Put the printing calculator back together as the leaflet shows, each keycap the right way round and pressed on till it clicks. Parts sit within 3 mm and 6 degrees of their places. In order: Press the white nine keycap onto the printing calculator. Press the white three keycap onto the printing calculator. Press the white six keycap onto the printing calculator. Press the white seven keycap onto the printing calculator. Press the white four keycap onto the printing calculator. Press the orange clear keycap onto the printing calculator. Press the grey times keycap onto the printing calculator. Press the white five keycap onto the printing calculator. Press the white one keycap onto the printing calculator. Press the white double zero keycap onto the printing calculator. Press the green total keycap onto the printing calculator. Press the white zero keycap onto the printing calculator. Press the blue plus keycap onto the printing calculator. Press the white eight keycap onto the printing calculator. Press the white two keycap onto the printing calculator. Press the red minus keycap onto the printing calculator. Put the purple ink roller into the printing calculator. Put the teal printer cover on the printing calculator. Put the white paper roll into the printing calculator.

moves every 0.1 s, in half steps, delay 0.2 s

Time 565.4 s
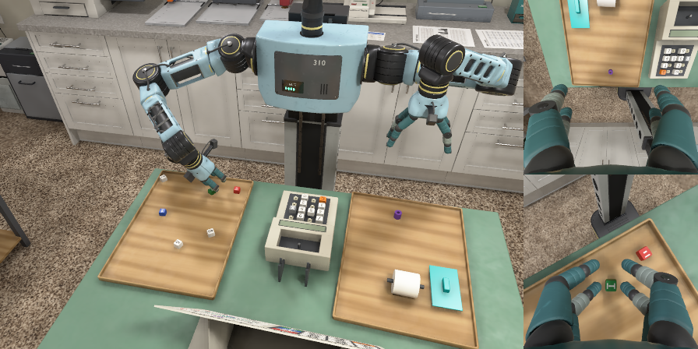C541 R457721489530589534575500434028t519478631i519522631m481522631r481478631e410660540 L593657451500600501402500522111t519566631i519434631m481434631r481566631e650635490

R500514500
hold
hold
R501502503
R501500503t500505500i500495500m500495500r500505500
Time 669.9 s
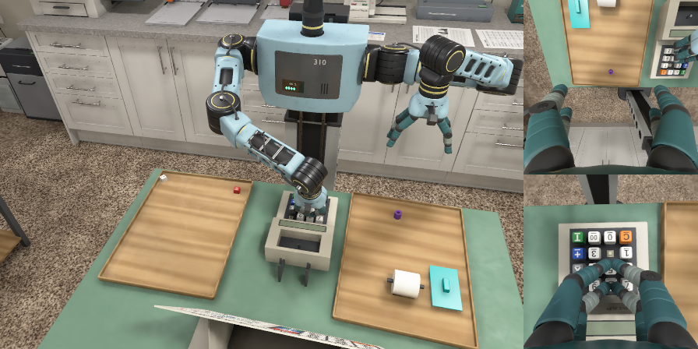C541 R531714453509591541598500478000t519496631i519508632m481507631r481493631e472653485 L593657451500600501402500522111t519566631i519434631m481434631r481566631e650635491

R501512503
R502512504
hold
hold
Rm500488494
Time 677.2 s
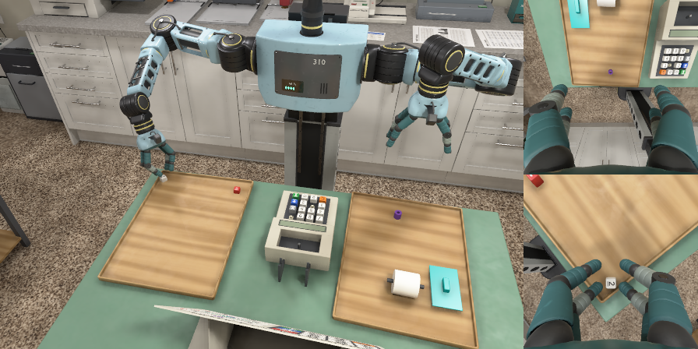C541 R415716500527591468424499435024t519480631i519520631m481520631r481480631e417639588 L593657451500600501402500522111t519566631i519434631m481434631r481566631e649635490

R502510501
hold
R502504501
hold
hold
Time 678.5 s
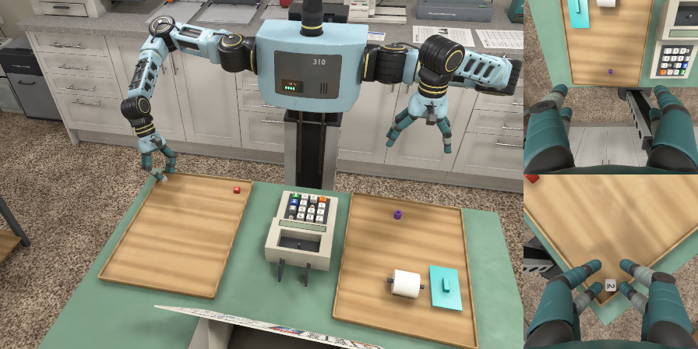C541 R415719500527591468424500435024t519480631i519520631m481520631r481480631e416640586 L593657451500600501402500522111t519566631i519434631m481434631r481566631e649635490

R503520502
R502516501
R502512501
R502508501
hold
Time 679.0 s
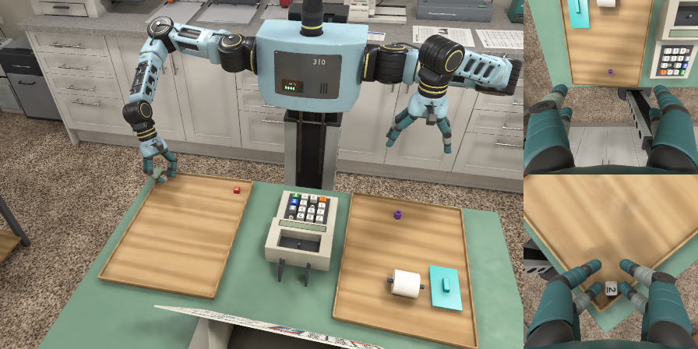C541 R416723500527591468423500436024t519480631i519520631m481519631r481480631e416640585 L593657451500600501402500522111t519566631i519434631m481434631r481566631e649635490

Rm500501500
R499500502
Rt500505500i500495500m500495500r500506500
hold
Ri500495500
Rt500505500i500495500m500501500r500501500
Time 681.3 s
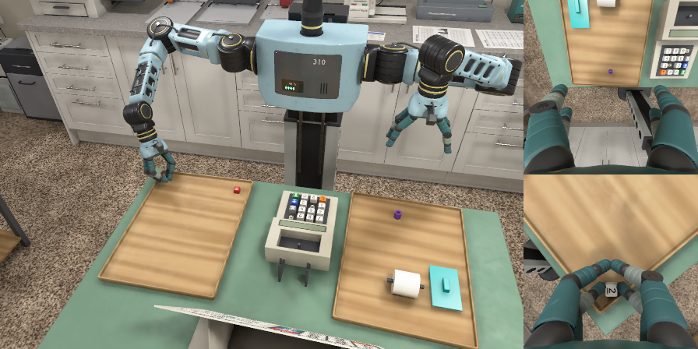C541 R416723500527591468423500436000t519494631i519507631m481516631r481485632e416640585 L593657451500600501402500522111t519566631i519434631m481434631r481566631e649635490

R502452504500498500500e510502518
R507442500500494500500e508502514
R529442494500490500500e505502508
R554448484500488500500
R582464477500486500500
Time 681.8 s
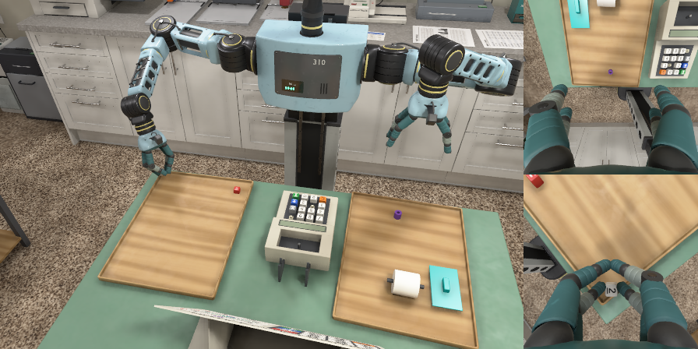C541 R417714500527591468425499434000t519494631i519507631m481516631r481485632e417640588 L593657452500600501402500522111t519566631i519434631m481434631r481566631e650635490

R602478470500484500500
R614488466500482500500
R619494464500482500500
R623496462498484499500
R625498463498484499500
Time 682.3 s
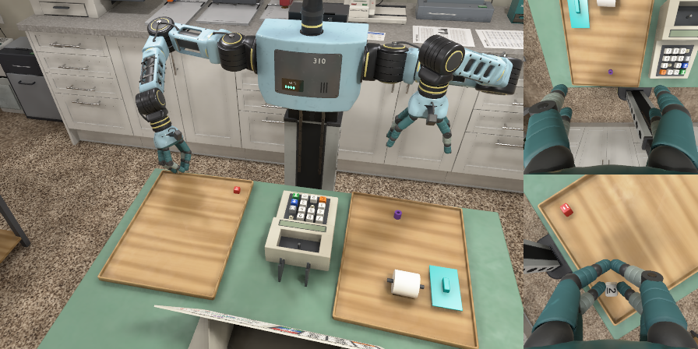C541 R437709493530591472433499426000t519494631i519507631m481516631r481485632e414640582 L593657451500600501402500522111t519566631i519434631m481434631r481566631e650635490

R624498465499484497500
R622498464499484497500
R620498463498484499500
R622496464498484499500
R621494465498482499500
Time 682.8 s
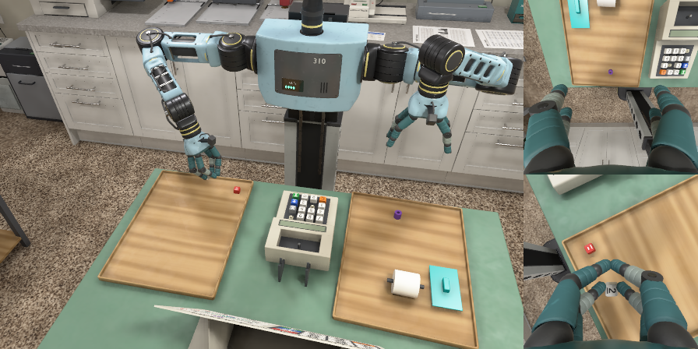C541 R462709485533591476441500419000t519494631i519507631m481516631r481485632e408643564 L593657451500600501402500522111t519566631i519434631m481434631r481566631e650635490

R623492466498482499500
R621494465500484500500
R621494465498484499500e527522362
R621496465498484499500e538518362
R623496466498484499500e551514365
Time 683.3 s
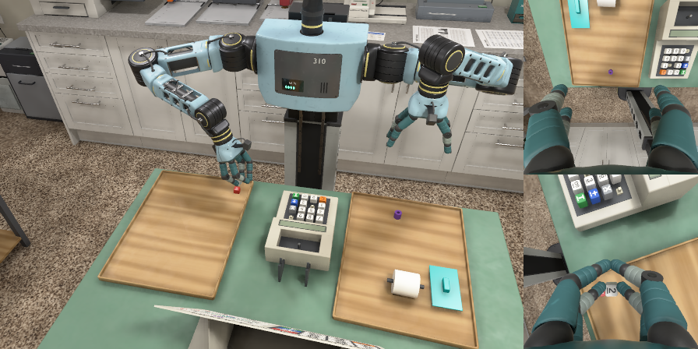C541 R487708477536591480451500413000t519494631i519507631m481516631r481485632e409649538 L593657451500600501402500522111t519566631i519434631m481434631r481566631e650635490

R623496466500484500500
R624494467498484499500
R623496466498484499500
R621496465498484499500
R610496468499484497500e587506412
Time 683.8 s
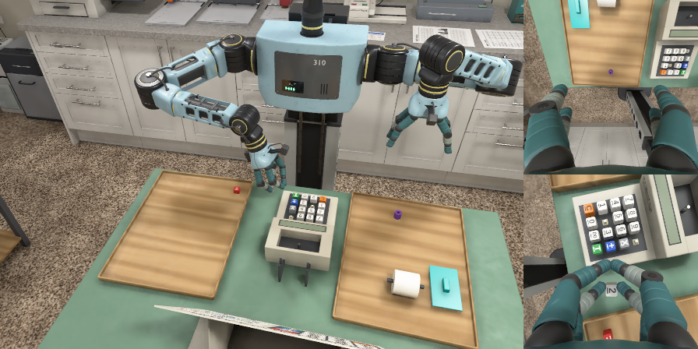C541 R512707470538591484462500408000t519494631i519507631m481516631r481485632e422652511 L593657451500600501402500522111t519566631i519434631m481434631r481566631e649636490

R601496472499484497500
R585498474498484499500
R573502479498486499500
R554510484498490499500
R538516488498494499500
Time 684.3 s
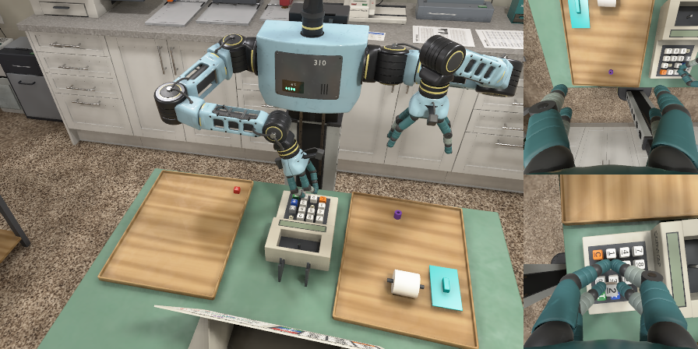C541 R532707464539591489473500404000t519494631i519507631m481516631r481486632e439653495 L594657451500600501402500522111t519566631i519434631m481434631r481566631e650636490

R521518492498496499500
R511514497
R504510500
hold
hold
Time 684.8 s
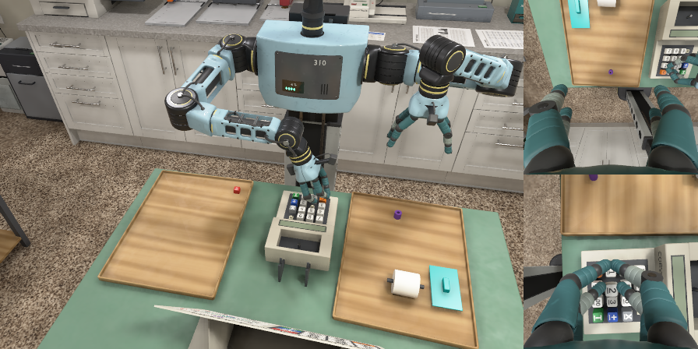C541 R538710462540591490476500403000t519494631i519507631m481516631r481486632e444655493 L593657451500600501402500522111t519566631i519434631m481434631r481566631e649636490

hold
hold
hold
R496498502
R495498504
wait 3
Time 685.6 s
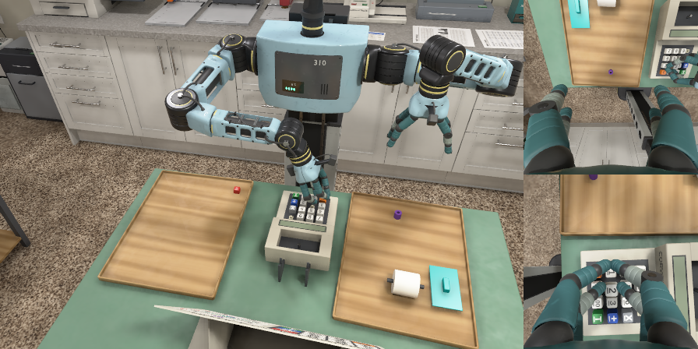C541 R538710462540591489476499403000t519494631i519507631m481516631r481486632e444655493 L593657451500600501402500522111t519566631i519434631m481434631r481566631e650636490

R496506502
R496512502
R496514502
R499512502
R499508502
hold
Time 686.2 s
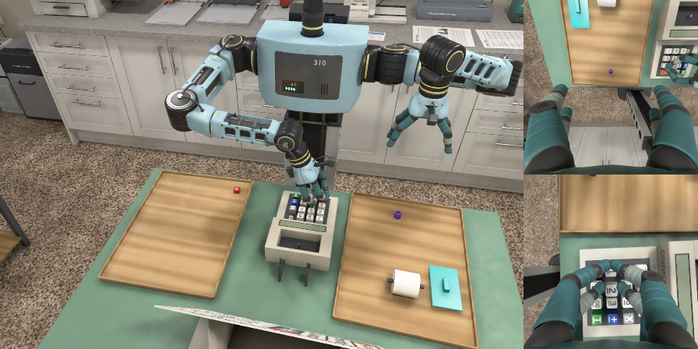C541 R537712462540591489476499403000t519494631i519507631m481516631r481486632e443656493 L593657451500600501402500522111t519566631i519434631m481434631r481566631e650636490

hold
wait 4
R498502503500498500500
R498504503500496500500
R500506504500496500500
R500508504
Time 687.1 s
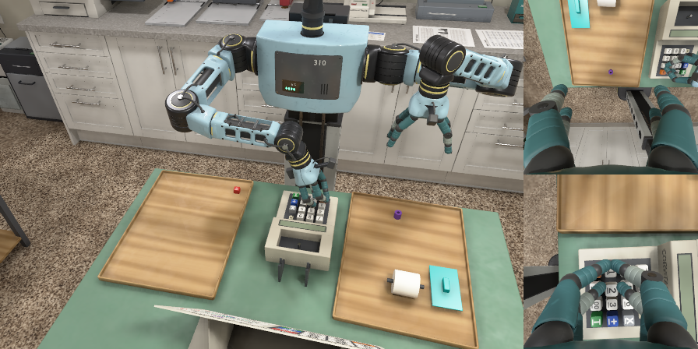C541 R537713462540591490476499403000t519494631i519507631m481516631r481486632e444657493 L593657451500600501402500522111t519566631i519434631m481434631r481566631e650636490

R499508502
R499506502
hold
hold
hold
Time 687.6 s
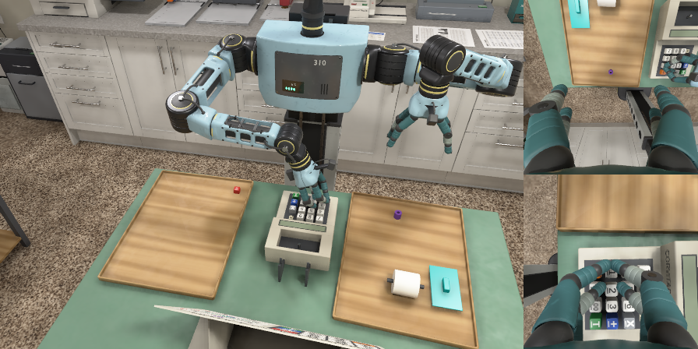C541 R537715462540591490478500403000t519494631i519507631m481516631r481486632e444657493 L593657451500600501402500522111t519566631i519434631m481434631r481566631e650636490

hold
hold
R498502503
hold
R496502502
R496504502
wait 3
Rt500501499i500497499m500494498r500505498
Rt500494500i500504500m500499499r500500499
Rt500487501i500512501m500504500r500494500
Rt500486501i500515501m500506500r500492500
Rm500507500r500491500
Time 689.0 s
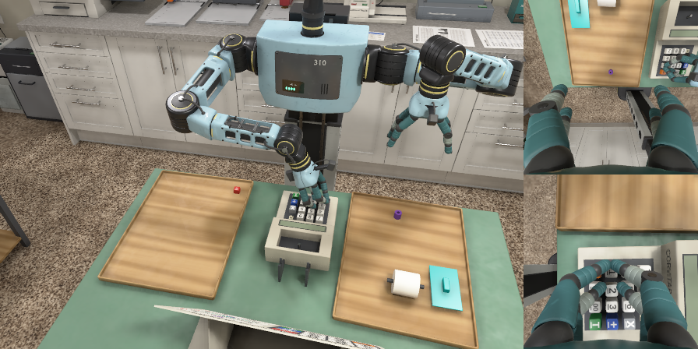C541 R537715462540591490478500403002t519490631i519508631m481516631r481486631e444658493 L594657451500600501402500522111t519566631i519434631m481434631r481566631e649636490

Ri500506500m500507501r500491501
Rm500508501r500490501
Rm500509502r500489502
Rm500510502r500488502
Rr500487503
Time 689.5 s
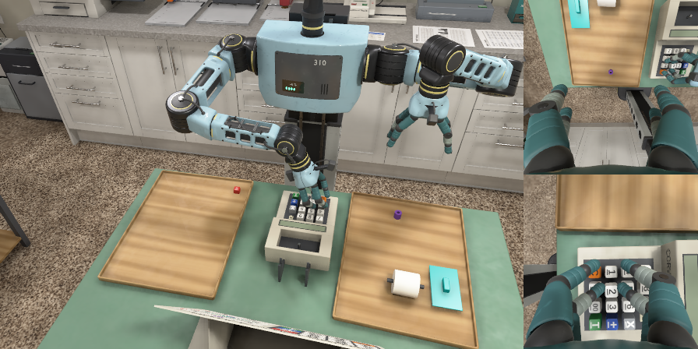C541 R537715462540591490478499403027t519478632i519521632m481517629r481484629e444658493 L593657451500600501402500522111t519566631i519434631m481434631r481566631e649636490

Rm500511503r500486504
Rm500512503r500485504
Rm500513503r500484504
Rm500514503r500483504
Rm500515503r500482503
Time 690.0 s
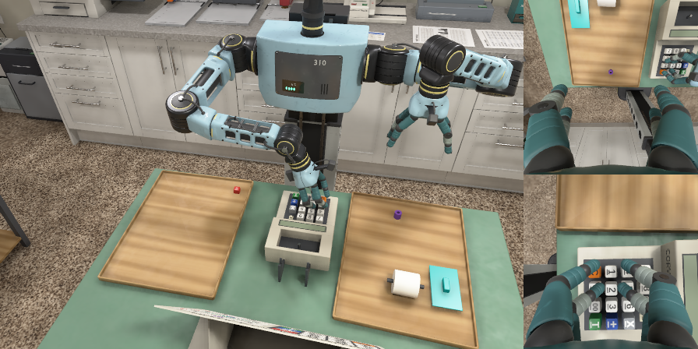C541 R537715462540591490478499403027t519478632i519521631m481518630r481483630e444658493 L593657451500600501402500522111t519566631i519434631m481434631r481566631e649636490

Rr500481503
R498502503m500516503r500480503
R498498503m500517504r500479504
R496496502m500515503r500482503
R496494502
R497494501t500506500i500494500m500497500r500501500
R496494502m500492498r500505498
